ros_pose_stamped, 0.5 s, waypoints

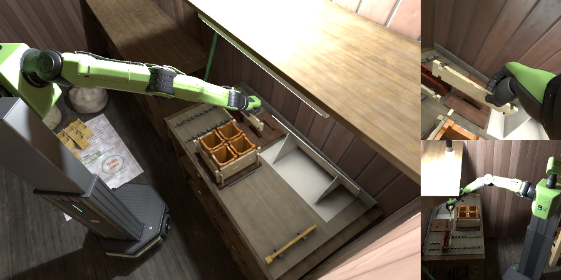R 258 -805 215, 12 -6 -99, 65 -75 12, 4, tips 14 37 124, 24 57 125, 6 56 125, -10 38 59. Base. Camera -529 -769 1054, 59 13 -80, 11 -99 -8
pose: {position: {x: 0.2576, y: -0.8045, z: 0.2146}, orientation: {x: 0.934, y: 0.352, z: 0.044, w: 0.050}}
gripper: {position: 0.0045}
thumb: {thumb_x: 0.0144, thumb_y: 0.0369, thumb_z: 0.1242}
index: {index_x: 0.0236, index_y: 0.0565, index_z: 0.1251}
middle: {middle_x: 0.0058, middle_y: 0.0563, middle_z: 0.1245}
ring: {ring_x: -0.0098, ring_y: 0.0382, ring_z: 0.0589}
base: {forward: 0.0000, left: 0.0000, turn_left: 0.000}

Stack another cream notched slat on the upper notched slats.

pose: {position: {x: 0.2591, y: -0.8027, z: 0.2155}, orientation: {x: 0.934, y: 0.351, z: 0.044, w: 0.051}}
gripper: {position: 0.0000}
thumb: {thumb_x: 0.0159, thumb_y: 0.0500, thumb_z: 0.1199}
index: {index_x: 0.0226, index_y: 0.0509, index_z: 0.1231}
middle: {middle_x: 0.0055, middle_y: 0.0499, middle_z: 0.1217}
ring: {ring_x: -0.0098, ring_y: 0.0381, ring_z: 0.0589}
base: {forward: 0.0002, left: 0.0000, turn_left: -0.122}
